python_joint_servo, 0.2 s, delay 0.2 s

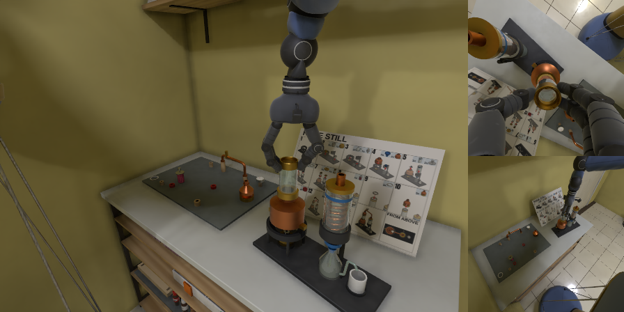R joints 73 69 -89 111 -76 -10 11, 616 -472 271, 0 4 -100, -49 87 4, 35, tips 0 -29 176, 15 29 177, -15 29 177. Torso joints 940. Base. Camera 102 -747 535, 68 62 -38, 65 -75 -5
arm.servo_j([1.276, 1.210, -1.561, 1.940, -1.330, -0.167, 0.196])
arm.gripper.move(0.035)
arm.move_thumb(0.000, -0.029, 0.176)
arm.move_index(0.015, 0.029, 0.177)
arm.move_middle(-0.015, 0.029, 0.177)
torso.move(0.940)
base.move(0.000, 0.000, 0.000)

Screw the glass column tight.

arm.servo_j([1.268, 1.211, -1.562, 1.938, -1.321, -0.172, 0.191])
arm.gripper.move(0.020)
arm.move_thumb(0.000, -0.006, 0.168)
arm.move_index(0.015, 0.009, 0.172)
arm.move_middle(-0.015, 0.012, 0.172)
